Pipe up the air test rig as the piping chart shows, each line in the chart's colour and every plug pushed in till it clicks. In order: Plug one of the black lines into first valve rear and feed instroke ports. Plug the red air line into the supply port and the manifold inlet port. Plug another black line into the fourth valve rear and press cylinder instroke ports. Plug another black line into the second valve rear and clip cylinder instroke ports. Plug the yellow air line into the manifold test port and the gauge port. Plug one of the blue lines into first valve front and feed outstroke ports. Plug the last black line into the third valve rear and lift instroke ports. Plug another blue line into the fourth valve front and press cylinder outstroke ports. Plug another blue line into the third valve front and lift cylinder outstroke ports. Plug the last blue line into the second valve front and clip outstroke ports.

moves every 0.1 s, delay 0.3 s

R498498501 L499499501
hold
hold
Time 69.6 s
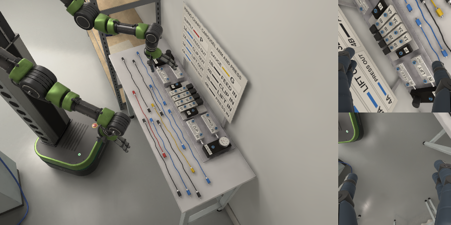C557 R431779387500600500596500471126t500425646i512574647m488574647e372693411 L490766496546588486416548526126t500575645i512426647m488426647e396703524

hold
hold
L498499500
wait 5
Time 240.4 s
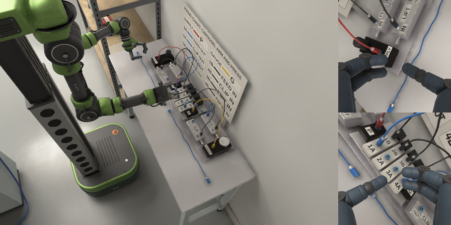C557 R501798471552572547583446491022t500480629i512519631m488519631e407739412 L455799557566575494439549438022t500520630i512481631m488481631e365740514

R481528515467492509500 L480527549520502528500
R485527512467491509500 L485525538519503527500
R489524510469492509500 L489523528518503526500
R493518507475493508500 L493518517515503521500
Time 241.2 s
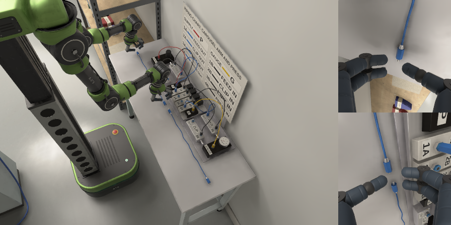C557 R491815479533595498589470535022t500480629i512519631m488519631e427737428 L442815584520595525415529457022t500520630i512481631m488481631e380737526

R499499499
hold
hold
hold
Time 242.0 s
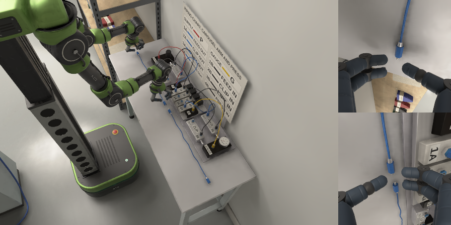C557 R491816479531595493589474538022t500480629i512519631m488519631e429737431 L442816585517595527413527459022t500520630i512481631m488481631e381737526

hold
hold
hold
R500510500504500498500t500501499i500499500m500498499 L501510497497499507500t500498499m500501499
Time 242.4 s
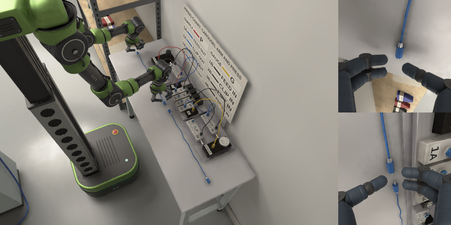C557 R491816478531595493589474538022t500480629i512519631m488519631e429736431 L443816584517595527413527459022t500520630i512481631m488481631e381737526

R501521499507499496500t500505498i500496499m500495498 L503519496495499514500t500494497i500504498m500504498
R501525499507499496500t500502499i500498499m500498499 L504522496493499516500t500497499i500502499m500502499
R501520499506499496500t500506497i500495498m500495498 L503518497494500515500t500494497i500506498m500505498
R500512500t500499502i500500501m500501501 L501511497496500510500t500500501i500500501m500500501
R498507499501500500500t500499502 L499506498497500506500t500496498i500503499m500503499
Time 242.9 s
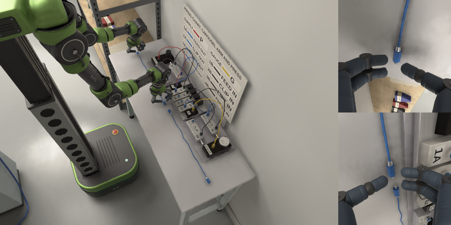C557 R491821478534594498588469537016t500483628i512516630m488516630e428737429 L443820584506597523411516457016t500516628i512483629m488484629e389735531

R496503498499500504500 L498502498t500503503i500498502m500498502
R493500497497500508500 L499501499t500503502
R490500495495500512500 L499502499i500498501
R488500494494500514500 L499502499
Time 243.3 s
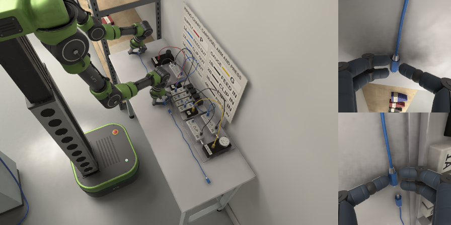C557 R491824478534594501587468537016t500483629i512516631m488516631e428737429 L444824583497598519410506457011t500514627i512485629m488485629e396731535

R485500493494500512500 L499502499
R484500493495500508500 L499502499
R488501495493500507500
R493501498491501507500
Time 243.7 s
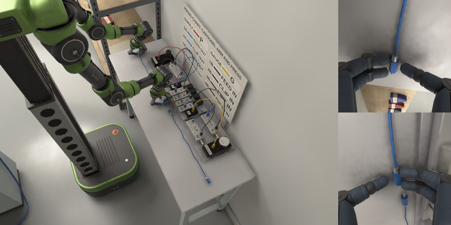C557 R488825477521598495591482538017t500483630i512516631m488517631e432736432 L443824583497598519410506457017t500517629i512484630m488484631e396731536

R498501500492501506500
hold
hold
hold
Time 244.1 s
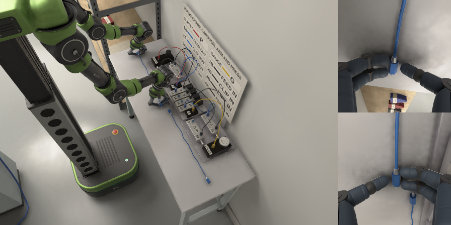C557 R485825476514598487592492539017t500483630i512516631m488517631e435734436 L443825583497598519410506457017t500517629i512483630m488484631e396731536

L499499499
hold
Rt500505500i500495500m500495500 Lt500495500i500505500m500505500
R500500500 L500500499
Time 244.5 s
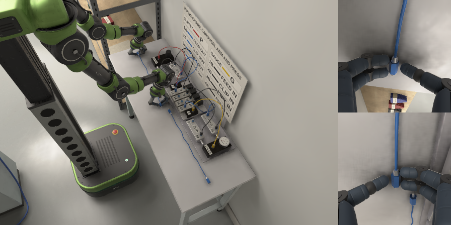C557 R485825476513598485592494538017t500483629i512516631m488517631e436733437 L443825583497598519410506457017t500517629i512483630m488484631e396731536

R501501500t500505500i500495500m500495500 L501501499t500495500m500505500
R501502501t500501500i500499500m500495500 L501502499t500495500i500505500m500505500
Rt500499500m500495500 L501502499t500497498i500502499m500503499
Rt500503498i500497498m500498498 Lt500497498
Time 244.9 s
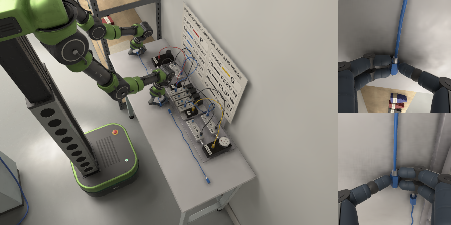C557 R485825476513598485592494538009t500487630i512513631m488512631e436733437 L443825583497598519410506457009t500513630i512487630m488487631e397731536

R500501500t500504498i500496498 L501501499m500502498
R500499500501500499500 L501498500501500499500
R499493501502500496500i500497499 L500492499502500496500
R498484502504500492500m500498499 L500483497504500493500
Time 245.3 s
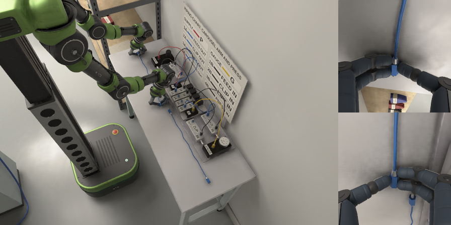C557 R485825476513598485592494539008t500487629i512512630m488511630e437733438 L444825583497598519410506457007t500512629i512488630m488488631e397731536

R497476502505500489500m500497499 L499476495505500490500t500496499i500503499m500503499
R496474501505500489500t500504499 L499474494505500489500t500496498
R497479501504500491500t500504498i500496498m500496498 L499479495504500491500i500504498m500504498
R498487501t500505498 L500487497t500495497i500505497m500505497
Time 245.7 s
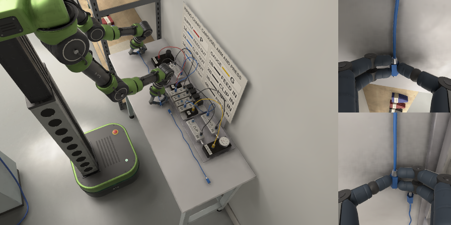C557 R485822477519597488591487538007t500488629i512512631m488511630e432735434 L444822583503597522411512457007t500512629i512488630m488488630e391734532

hold
Rt500506497i500495498m500495498 L501498500t500494497i500506497m500506497
hold
Rt500506496i500494497m500494497 Lt500493497
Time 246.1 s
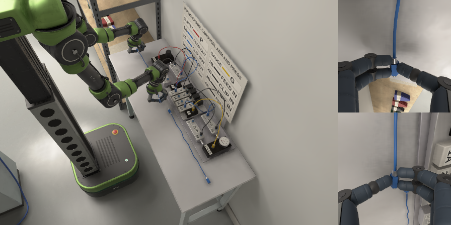C557 R485817478526596492590478538007t500488629i512512631m488511631e427737430 L444817581510596525412521457006t500511628i512488630m488488630e385736528

Lt500493496i500507496m500507496
Rt500507496i500493496m500493496
Lt500492496i500508496m500508496
R499500499t500508496i500492496m500492495 L499500499i500509495m500509495
